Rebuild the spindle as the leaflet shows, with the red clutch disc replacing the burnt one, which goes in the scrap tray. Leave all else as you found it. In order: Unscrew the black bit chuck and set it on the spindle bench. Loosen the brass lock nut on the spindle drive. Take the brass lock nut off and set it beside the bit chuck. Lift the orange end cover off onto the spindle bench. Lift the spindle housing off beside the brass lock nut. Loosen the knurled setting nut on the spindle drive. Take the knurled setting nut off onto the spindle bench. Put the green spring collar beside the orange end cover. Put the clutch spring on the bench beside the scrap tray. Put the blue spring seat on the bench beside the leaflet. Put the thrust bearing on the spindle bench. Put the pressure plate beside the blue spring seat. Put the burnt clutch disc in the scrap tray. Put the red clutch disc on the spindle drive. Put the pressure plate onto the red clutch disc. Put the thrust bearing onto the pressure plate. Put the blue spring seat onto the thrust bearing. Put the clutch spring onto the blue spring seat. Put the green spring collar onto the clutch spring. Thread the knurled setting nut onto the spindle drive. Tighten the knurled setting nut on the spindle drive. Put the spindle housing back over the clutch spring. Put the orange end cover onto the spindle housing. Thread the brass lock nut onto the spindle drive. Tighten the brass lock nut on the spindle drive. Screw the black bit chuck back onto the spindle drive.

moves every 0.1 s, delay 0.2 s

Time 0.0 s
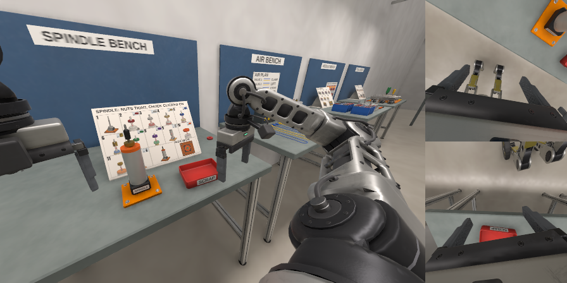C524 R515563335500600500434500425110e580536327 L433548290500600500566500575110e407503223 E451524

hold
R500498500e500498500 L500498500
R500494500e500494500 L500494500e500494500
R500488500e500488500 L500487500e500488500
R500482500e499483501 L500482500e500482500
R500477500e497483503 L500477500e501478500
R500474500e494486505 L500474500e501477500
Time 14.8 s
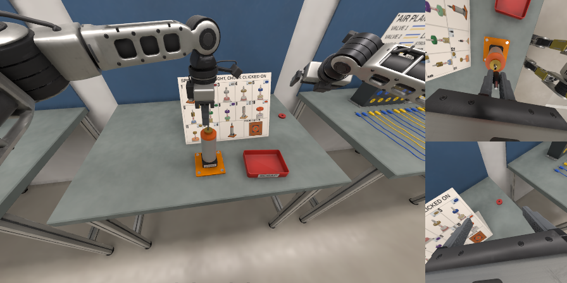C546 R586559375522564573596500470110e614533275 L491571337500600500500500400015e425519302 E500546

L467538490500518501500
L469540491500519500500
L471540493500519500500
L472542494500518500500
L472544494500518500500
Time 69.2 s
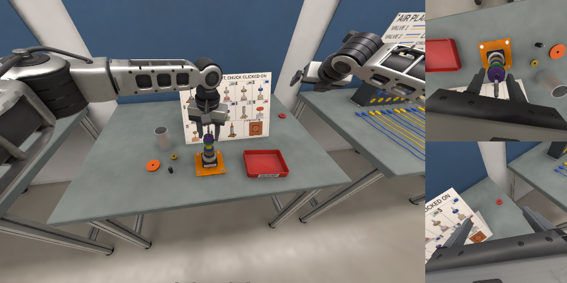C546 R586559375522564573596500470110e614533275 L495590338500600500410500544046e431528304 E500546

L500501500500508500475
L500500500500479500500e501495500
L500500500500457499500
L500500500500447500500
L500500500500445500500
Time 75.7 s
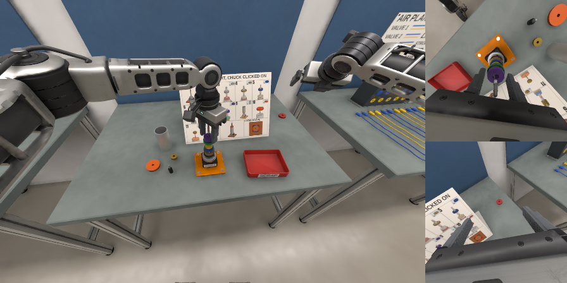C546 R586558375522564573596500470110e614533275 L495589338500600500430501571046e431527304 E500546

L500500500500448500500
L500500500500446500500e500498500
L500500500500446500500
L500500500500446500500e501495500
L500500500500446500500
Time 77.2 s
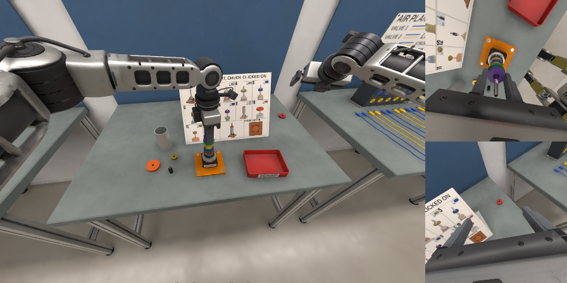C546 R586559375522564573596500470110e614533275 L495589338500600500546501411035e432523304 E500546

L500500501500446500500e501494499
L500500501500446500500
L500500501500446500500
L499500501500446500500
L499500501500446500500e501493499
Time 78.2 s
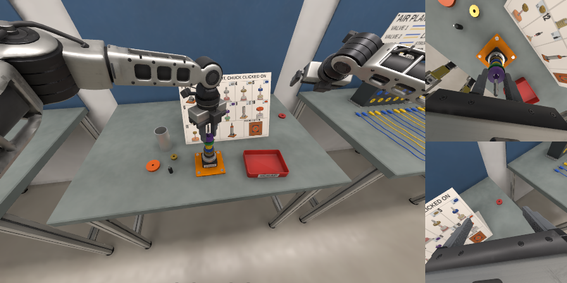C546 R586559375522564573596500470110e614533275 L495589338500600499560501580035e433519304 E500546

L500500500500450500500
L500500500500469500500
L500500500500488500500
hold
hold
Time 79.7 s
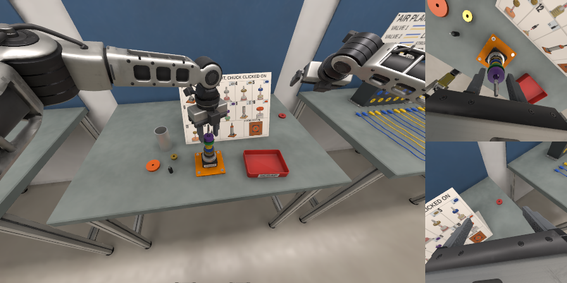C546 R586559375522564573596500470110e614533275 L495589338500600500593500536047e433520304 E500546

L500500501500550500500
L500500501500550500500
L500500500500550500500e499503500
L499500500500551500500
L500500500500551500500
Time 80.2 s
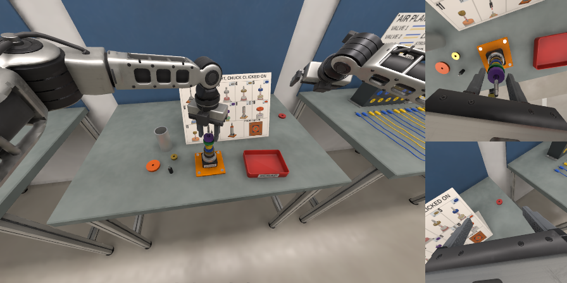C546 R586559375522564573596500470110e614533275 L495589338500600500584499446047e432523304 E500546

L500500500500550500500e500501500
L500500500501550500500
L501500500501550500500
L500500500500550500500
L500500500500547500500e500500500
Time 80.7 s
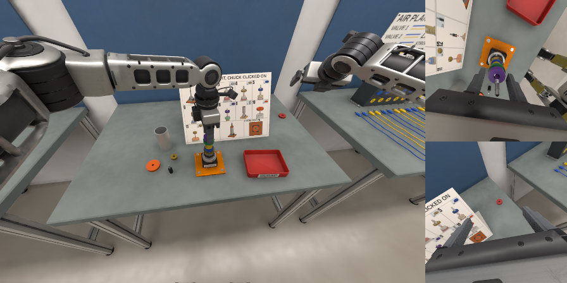C546 R586559375522564573596500470110e614533275 L495589338500600500506500400047e432525304 E500546

L500500500500529500500
L500500499500507500475
L500500499500479500500
L500500500500456500500
L500499500500446500500e501497500
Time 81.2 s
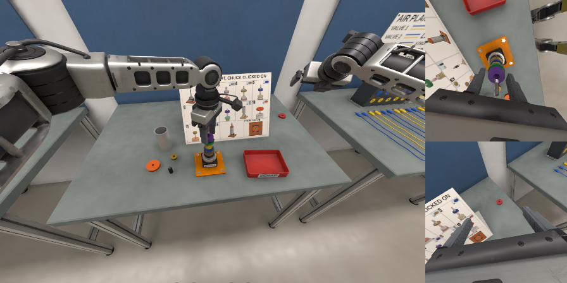C546 R586559375522564573596500470110e614533275 L495589338500600500459500409035e431525304 E500546

L500499500500445500500
L500499500500445500500e502494500
L500499500500445500500
L500499501500445500500
L500499501499445500500e501494499
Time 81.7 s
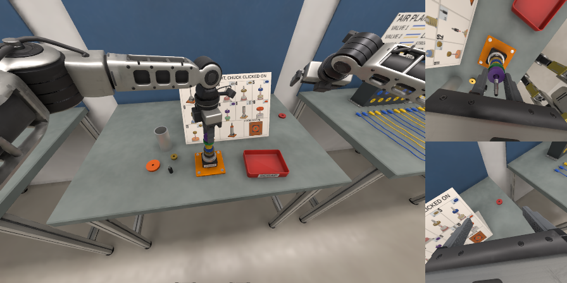C546 R586559375522564573596500470110e614533275 L495589338500600500554500416035e432523304 E500546

L500499501500444500500
L500499501500444500500
L500498501500445500500
L500498501500445500500e502492499
L500497501500445500500
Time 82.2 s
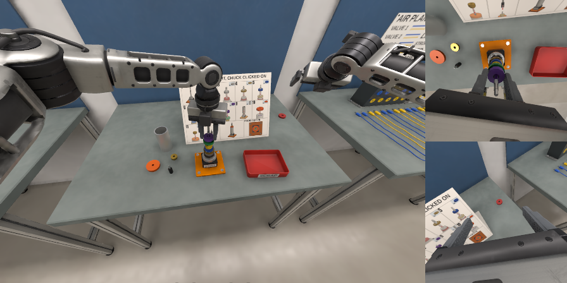C546 R586559375522564573596500470110e614533275 L495589338500600500600500503035e433521304 E500546

L500497500500445500500
L500498500500445500500
L500499500500448500500e502493499
L500499500500467500500
hold
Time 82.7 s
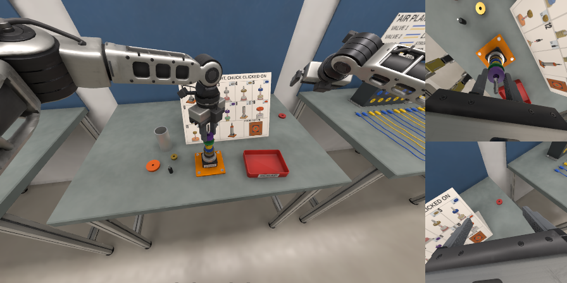C546 R586559375522564573596500470110e614533275 L495588338500600500549500587035e433518304 E500546

L500500500
hold
L500498500
L500487500
L500474500
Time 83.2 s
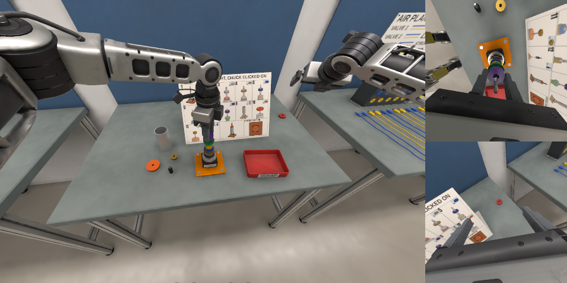C546 R586559375522564573596500470110e614533275 L495587338500600500532500595035e433517303 E500546

L500463500
L498459499
L495470495e495482494
L490486490
L484506484
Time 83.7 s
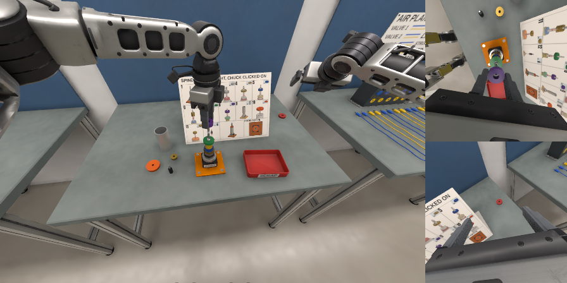C546 R586559375522564573596500470110e614533275 L494570337500600500532500595035e432509301 E500546

L479522479
L477534477
L477539477
L479541477
L479542479e481513496
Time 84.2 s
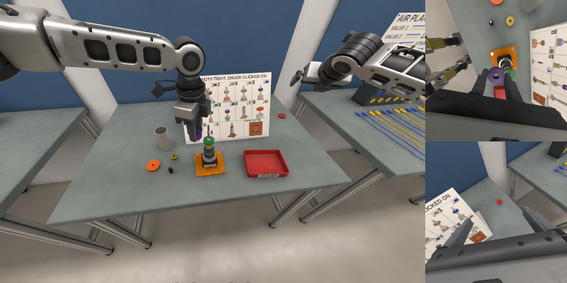C546 R586559375522564573596500470110e614533275 L483582327500600500532500595035e418512299 E500546

L479543480500499501500
L480543481
L483544483500500500500
L485545485
L487545488e495522500
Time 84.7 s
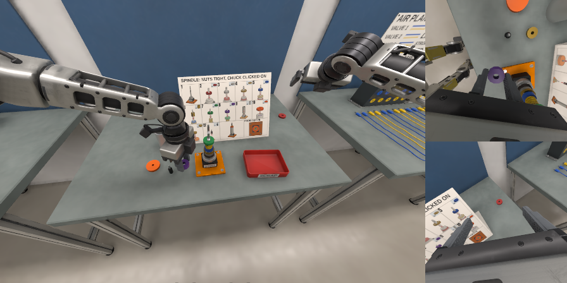C546 R586559375522564573596500470110e614533275 L473606316500600500531500595035e410521297 E500546

L490543491e501519502
L494533496e502518502
Re500500500 L498523499e500519500
L500513500e499517499
L500506499500500500519e497511498
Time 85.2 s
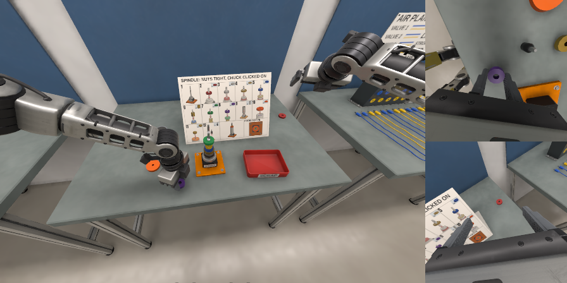C546 R586559375522564573596500470110e614533275 L468626312500600500532500595035e409532297 E500546

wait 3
L500500500
hold
hold
L500493500500500500508
L501483500
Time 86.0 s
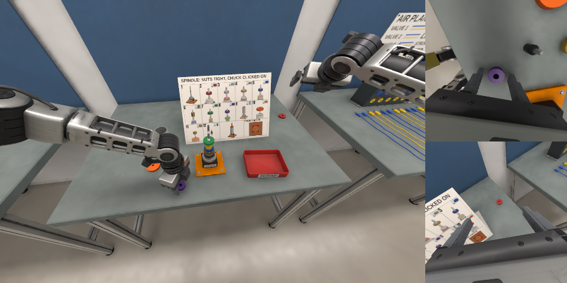C546 R586559375522564573596500470110e614533275 L468628312500600500532500595054e408535297 E500546

L504468503500499500500
L507456506
L511450511500499500500
L515450515500499500500e509472502
L518451518500498500500
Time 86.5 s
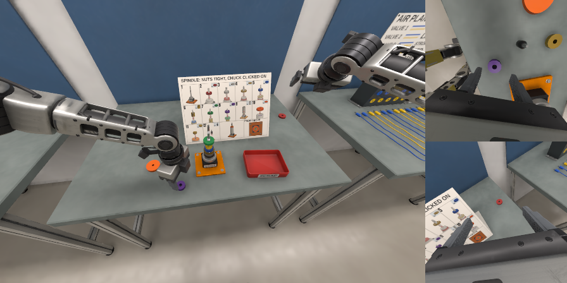C546 R586559375522564573596500470110e614533275 L470612314500600500531500595062e407526296 E500546

L519451520
L520452521500499500500
L522453521500499500500
L523455521
L524459522500499500500
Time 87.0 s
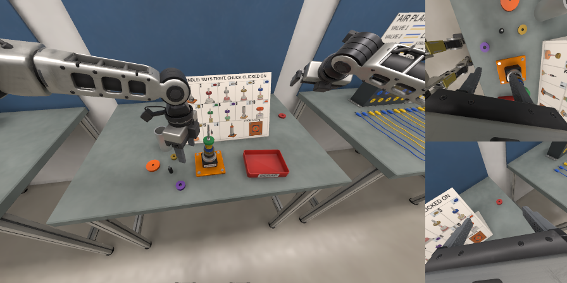C546 R586559375522564573596500470110e614533275 L480585324500600500528500596062e416514298 E500546

L524466523500498500500e531486505
L524476523e532490505
L518498518500499500500
L511519512
L504532506
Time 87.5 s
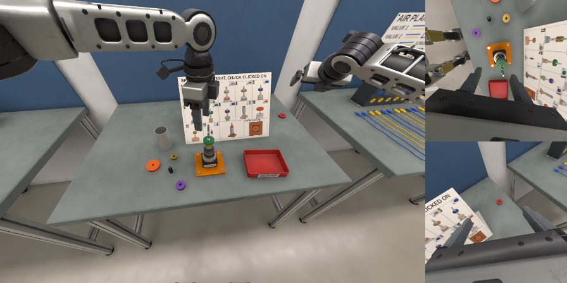C546 R586559375523564573596500470110e614533275 L493567336500600500526500597062e431509301 E500546

L501536503501499500500
L500537500
L500535500500499500500e501515503
L499529500e501511502
L500521500
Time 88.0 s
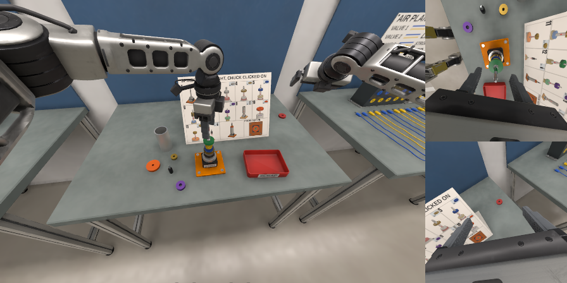C546 R586559375522564573596500470110e614533275 L495585338500600500525500597062e433518304 E500546

L500512499
L500505499
L500502500
hold
hold
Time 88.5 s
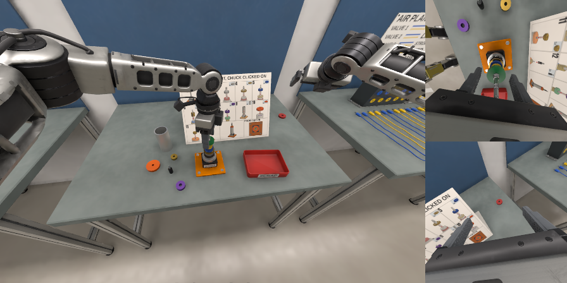C546 R586559375522564573596500470110e614533275 L495593338500600500524500597062e434521304 E500546

L500499500500500500464
hold
hold
hold
hold
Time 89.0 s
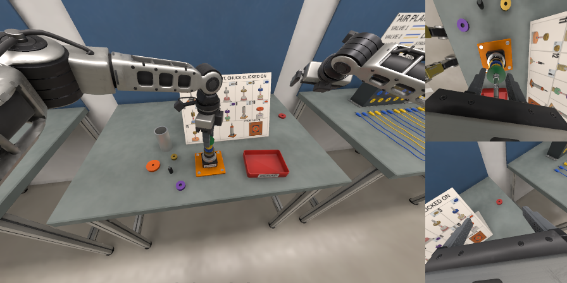C546 R586559375522564573596500470110e614533275 L495593338500600500524500597039e434521304 E500546

hold
L499481500
L499462500500499500500
L499449500
L498449499500499500500e497474493
L493463496
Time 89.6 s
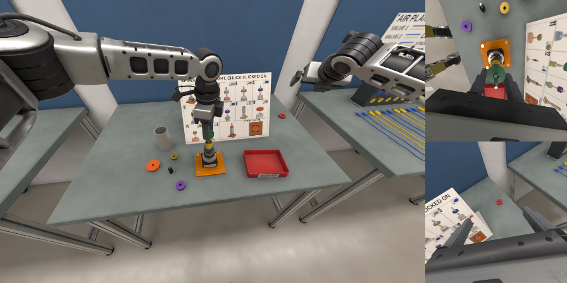C546 R586559375522564573596500470110e614533275 L495579338500600500523500597039e432515303 E500546

L486482492
L476502487
L468517483500499500500
L464527480
L464531479e463509488
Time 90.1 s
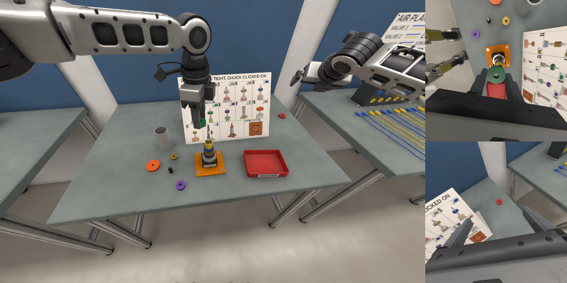C546 R586559375522564573596500470110e614533275 L485572333500600501522499598039e421510299 E500546

L465533480499499500500
L467534481
L467536482
L468537482500499501500
L469538483
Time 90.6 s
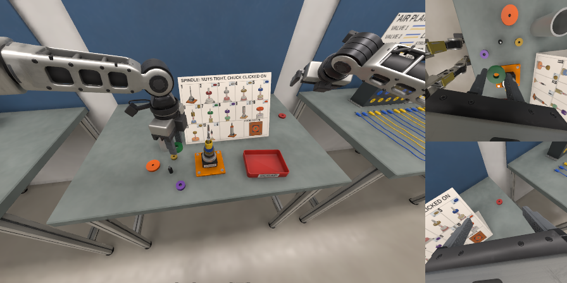C546 R586559375522564573596500470110e614533275 L466590322501600500521500598039e403518292 E500546

L471539484500499500500e479515486
L472540485
L473541486
L477541488500499500500
L483539491
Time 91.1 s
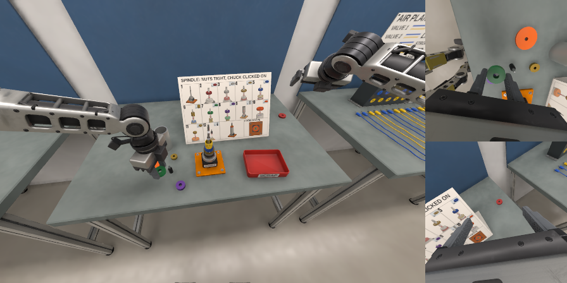C546 R586558375522564573596500470110e614533275 L450612314500600500520500598039e391527285 E500546

L491531496e501512501
L498521499
L501512500
L500506501500500500519e498508498
Le497506497
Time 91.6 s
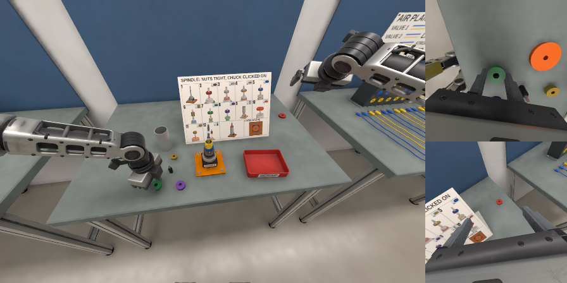C546 R586558375522564573596500470110e614533275 L446627311500600500519500598039e391533284 E500546

hold
hold
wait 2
R488504493500499499460 L500494499
R476508486500497499460 L499486499500499500500
R465512479500495500460 L493473500
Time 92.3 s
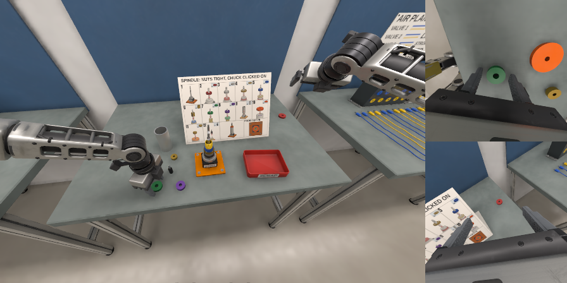C546 R586559374523564573596500470109e614533275 L446627311500600500519500598058e390535283 E500546

R459515474500494500480 L486463501500498500500
R456516473500493500500 L476461501500498500500e481481476
R455515473499493500500 L469464502500498500500e478483470
R456514474499493500500 L464467503500498500500e481489469
R457515475500493500500 L462468505500498501500
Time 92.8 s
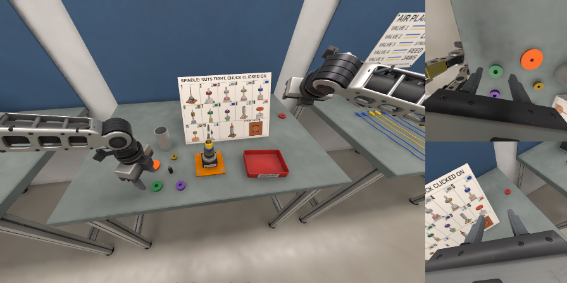C546 R565566362515564575598500481050e613536276 L438610312500600500516500599058e381527272 E500546

R457516476500493500500e488507513 L461469505500498501500
R456515477500493500500e485505516 L460471505499498500500
R456516477500493500500 L460474505499498500500
R456516478500493500500 L463476504500498501500
R455516478499493500500 L472481504500498501500
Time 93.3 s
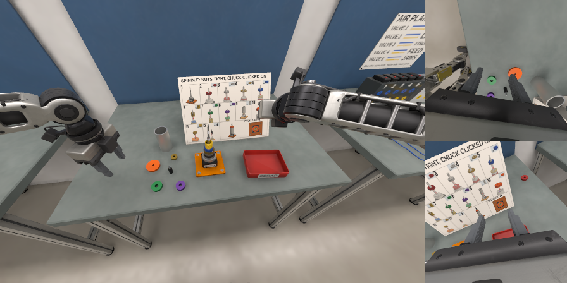C546 R541574348505564577600499494050e606541284 L417593314501600500512500599058e373525256 E500546

R454518477499493500500 L480488503
R454518479500493500500 L490494502
R455519480500493500500 L497498500
R455519482500493501500 L500500500
R455521485500493501500
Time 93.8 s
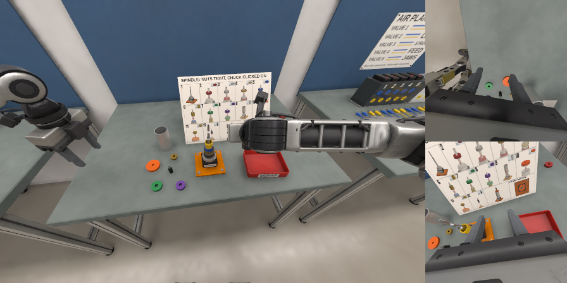C546 R517583336495564577600499507050e590548294 L406586315500600500510500599058e372525252 E500546

R462520495500493500500
R471519506500494500500
R482518518500496500500
R490515525500497500500
R496509519
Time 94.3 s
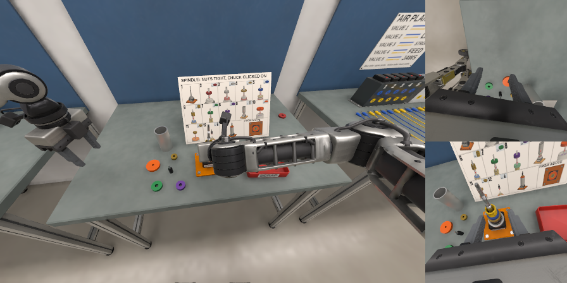C546 R497594334486564575598500518050e576555298 L406586315500600500510500599058e372525252 E500546

R499503508
R500500501500499500500
hold
hold
R500499501500500500464
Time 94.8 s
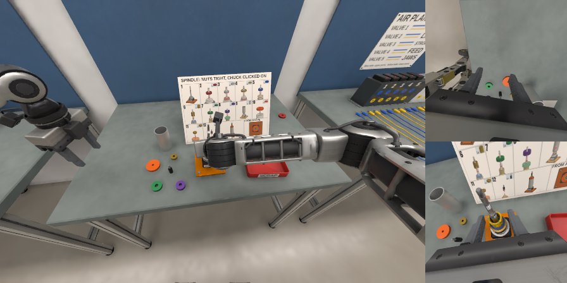C546 R495597340485564575598499521050e575555298 L406586315500600500510500599058e372525252 E500546

hold
R500500500
hold
hold
hold
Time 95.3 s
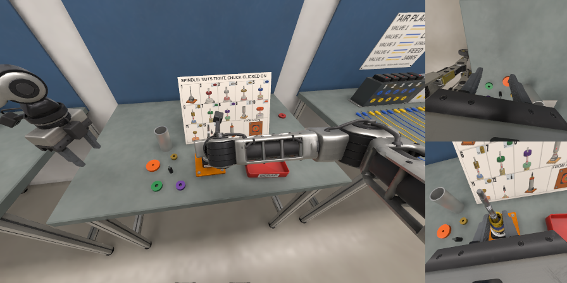C546 R495597340484564575598499521027e575555298 L406586315500600500510500599058e372525252 E500546

R500487500
R500471499499501501500
R500456500500502501500
R500450500500502500500
R499449500500502500500
R500453499
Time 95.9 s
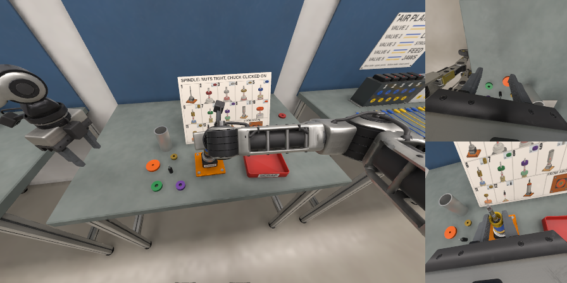C546 R495583340485564575598500519027e575547301 L406586315500600500510500599058e372525252 E500546

R505469497500501500500
R511488493500501500500
R518513488500502500500
R524532485500502500500
R525543484500502500500
